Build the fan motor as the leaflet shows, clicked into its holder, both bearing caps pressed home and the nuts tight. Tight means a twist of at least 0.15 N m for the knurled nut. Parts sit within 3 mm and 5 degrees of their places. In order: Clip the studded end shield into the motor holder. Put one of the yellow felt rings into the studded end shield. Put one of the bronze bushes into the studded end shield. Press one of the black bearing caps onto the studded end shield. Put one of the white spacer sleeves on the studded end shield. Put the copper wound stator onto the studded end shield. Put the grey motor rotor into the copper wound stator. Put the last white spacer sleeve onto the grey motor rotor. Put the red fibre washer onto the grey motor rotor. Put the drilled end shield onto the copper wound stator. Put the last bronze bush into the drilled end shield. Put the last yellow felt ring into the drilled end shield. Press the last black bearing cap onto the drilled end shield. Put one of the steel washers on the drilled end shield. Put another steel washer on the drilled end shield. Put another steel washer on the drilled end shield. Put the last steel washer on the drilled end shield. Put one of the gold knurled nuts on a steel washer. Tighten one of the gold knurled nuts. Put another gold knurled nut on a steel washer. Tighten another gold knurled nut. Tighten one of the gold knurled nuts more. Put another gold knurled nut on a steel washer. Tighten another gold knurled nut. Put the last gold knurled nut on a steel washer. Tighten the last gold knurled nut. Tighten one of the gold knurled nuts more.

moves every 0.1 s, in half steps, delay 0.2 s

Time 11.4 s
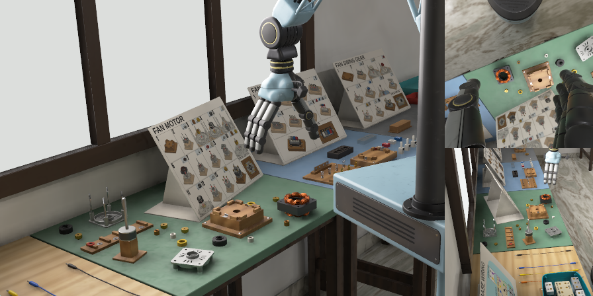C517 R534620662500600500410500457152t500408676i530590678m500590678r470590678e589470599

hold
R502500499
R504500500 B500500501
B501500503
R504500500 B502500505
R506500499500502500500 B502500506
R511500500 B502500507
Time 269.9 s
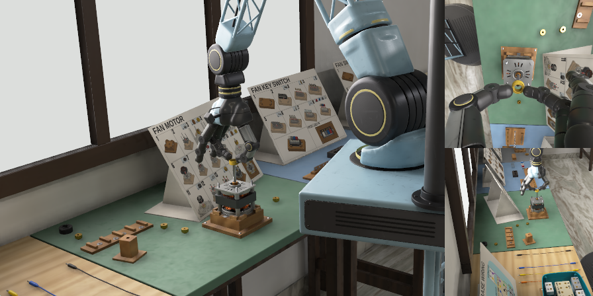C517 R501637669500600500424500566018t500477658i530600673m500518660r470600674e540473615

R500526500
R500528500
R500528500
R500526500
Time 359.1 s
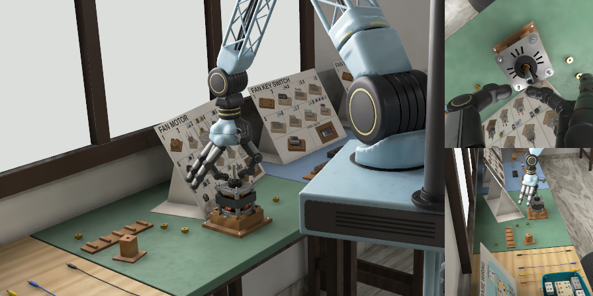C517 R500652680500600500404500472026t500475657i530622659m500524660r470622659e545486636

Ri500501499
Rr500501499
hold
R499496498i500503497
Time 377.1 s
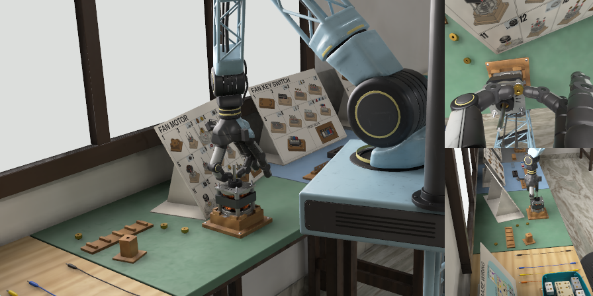C517 R501652679501600501577498564014t500480657i530608670m500517660r470598676e513488614

R497502499500536500500
R497502499500536500500
R500502500500534500500
R500502500500534500500
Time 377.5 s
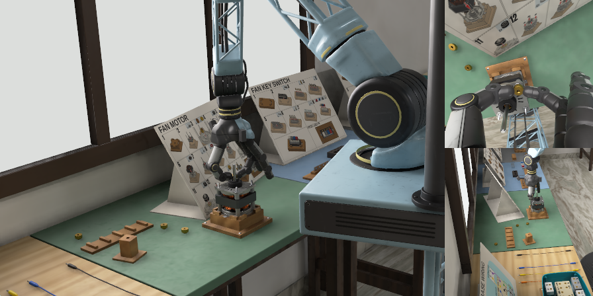C517 R501652679501600501588499547014t500480657i530608670m500517660r470598676e510489612

R498502501500536500500
R498502501500536500500
R498502501500534500500
R500502500498534501500
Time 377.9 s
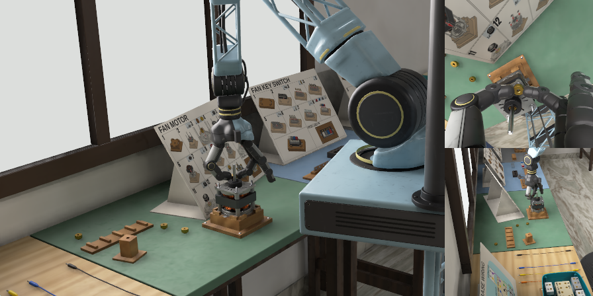C517 R500652679501600501598499522014t500480657i530608670m500517660r470598676e506490610

R500502500498536501500
R498502501500536500500
R500502500500534500500
R500502500500534500500
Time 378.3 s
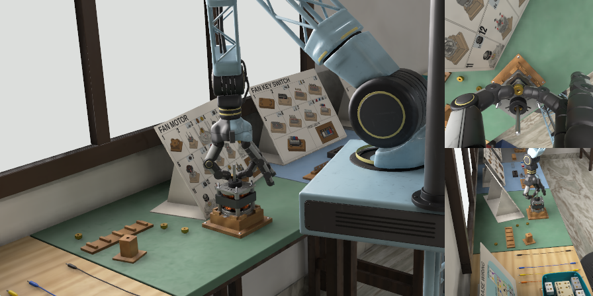C517 R500652679500600500600500496014t500480657i530608670m500517660r470598676e503491608

R501502502500536500500
R501502502500536500500
R501502502500534500500
R501502502500534500500
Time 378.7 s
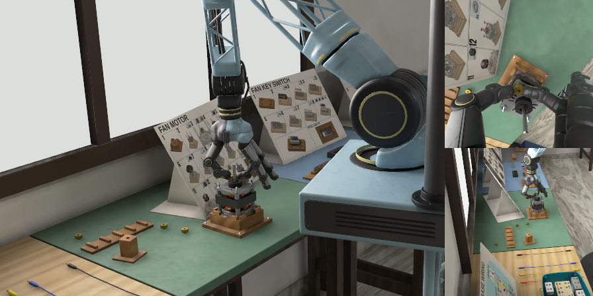C517 R500652679500600500596500470014t500480657i530608670m500517660r470598676e500493606

R500502500500536500500
R501502502500534500500
R501502502500520500500
hold
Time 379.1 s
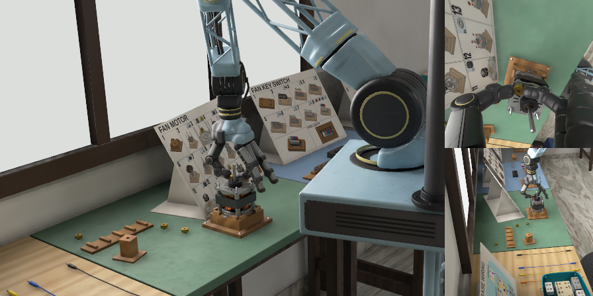C517 R500652679500600500585500447014t500480657i530608670m500517660r470598676e497495604

hold
Rt500503499m500493497r500499500
Rt500501500m500497499
Rt500499500m500500501r500501500
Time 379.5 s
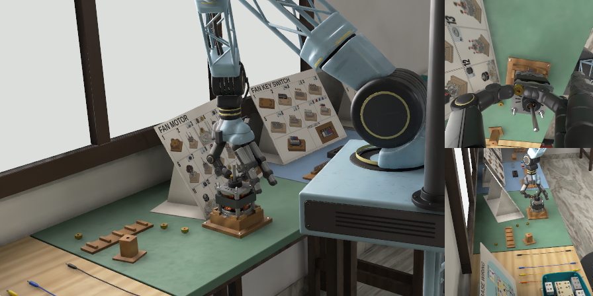C517 R500652679500600500582500442016t500479657i530608670m500518660r470598675e497495604

Rm500501500r500501500
Rt500499500
Rt500499500m500501500
Rt500497500m500503500
Rt500495500m500504500
hold
Rt500498500i500507495r500511494
R500500500500496500500i500511491m500501500r500519488
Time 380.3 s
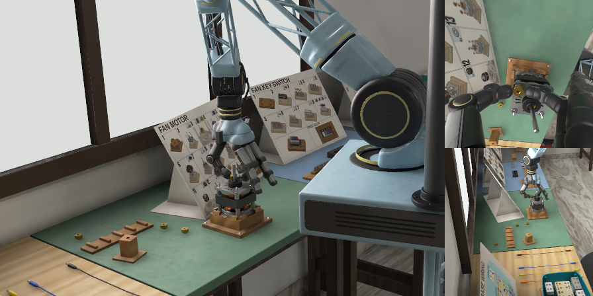C517 R500653679500600500582500442023t500475657i530608670m500522660r470598676e497495604

R500500500500470500500t500500501i500511491m500501500r500519487
R500498500500440500500i500509492r500515489
R502498499500416500500r500509492
R502500499500404500500r500506495
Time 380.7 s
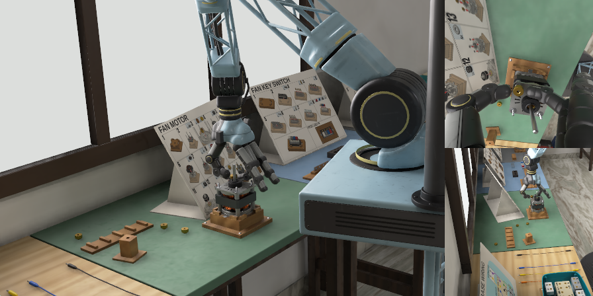C517 R500653679500600500590500456026t500474657i530615665m500523660r470616664e500494606

R500500500498400501500i500508494
R500500500498402501500
R500498500501414502500i500505496
R500498500501432502500i500503497
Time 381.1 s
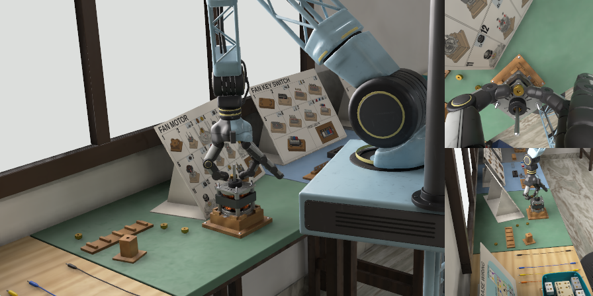C517 R500653679500600500597500526026t500474658i530620661m500523660r470625657e509489613

R500500500500460500500i500502498
R500500500500484500500
hold
hold
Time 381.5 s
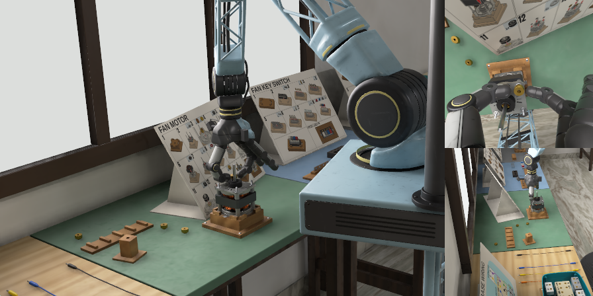C517 R500653679500600500577500564026t500474658i530624657m500523660r470624657e513488615

hold
hold
Rt500504500m500496500
Rt500505500m500495500
Rt500505500m500495500
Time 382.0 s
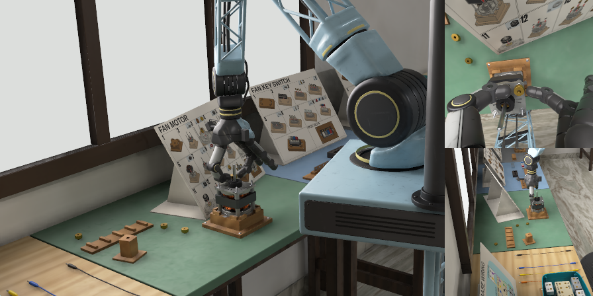C517 R500652679500600500577500564026t500474658i530625657m500523660r470624657e513487615

Rt500504500m500495500
Rt500503500m500500499
Rt500499500m500498499
Rt500500498i500498502m500495497r500499501
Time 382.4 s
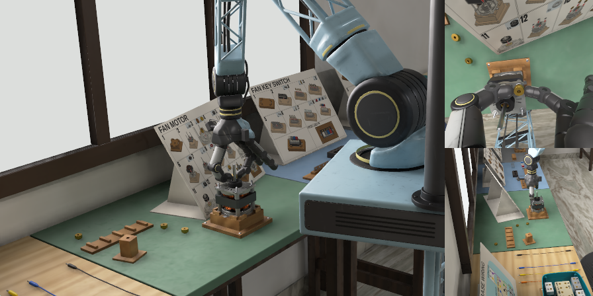C517 R500652679500600500577500564017t500479658i530625657m500519660r470624657e513487615

Rt500502498i500493506m500491496r500495504
Rt500504497i500493506m500490495r500491508
Ri500492506m500491496
R497500499500520500500t500505498i500492506m500491496r500492506
R497500499500556500500i500492506r500492506
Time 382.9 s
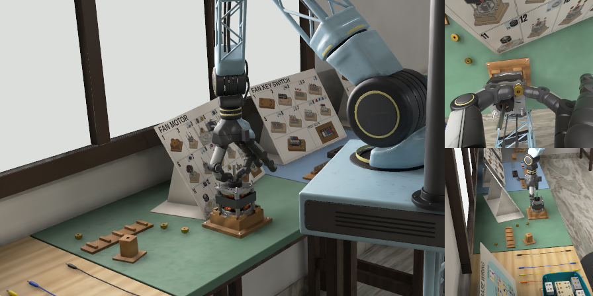C517 R500653679500600500577500564015t500479657i530617663m500517660r470617664e513488615

R499498498500580500500i500492505r500492505
R499500498500588500500i500492505r500493504
R500500500500588500500i500492505m500490496
R500500500500588500500i500492505r500494503
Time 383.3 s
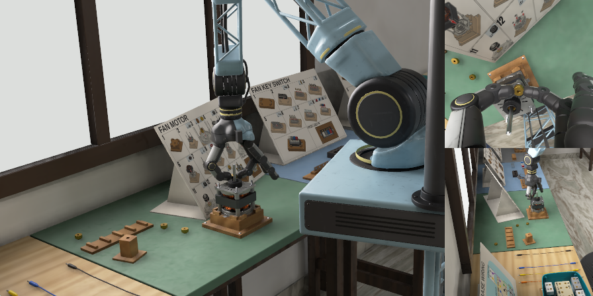C517 R500653679499600500599501517014t500480657i530607670m500517660r470607671e507490611

R500500500500588500500i500492504r500493504
R500500500499588498500
R500500500499568498500r500495503
R500500500500532500500i500497501r500497501
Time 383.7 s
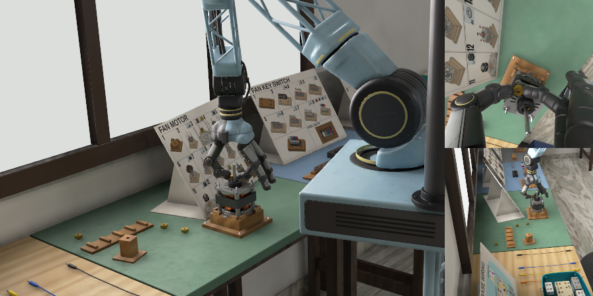C517 R500652679500600500588500452014t500479657i530598675m500517660r470600674e498494605

hold
hold
Rr500498501
Rt500502499m500495498r500499500
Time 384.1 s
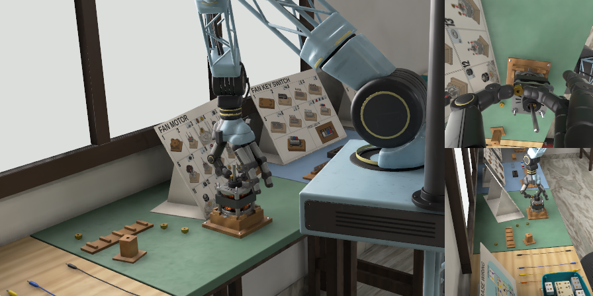C517 R500653679500600500580500440014t500479657i530595676m500517660r470597676e497495604

Rt500499500m500499500r500501500
Rm500501500r500501500
hold
Rt500499500m500501500
Rm500501500
Rt500495500i500502499m500505499r500502499
Rt500494500i500515492m500506499r500515492
Rt500496500i500517491m500504500r500517490
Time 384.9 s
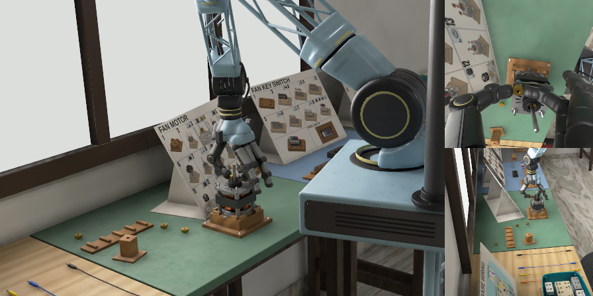C517 R500652679500600500580500441020t500476657i530595676m500520660r470597676e497495604

Rt500500501i500516490r500514491
R500500500500480500500i500515489
R500500500500446500500i500513490r500514488
R501498502500420500500t500501500r500513489
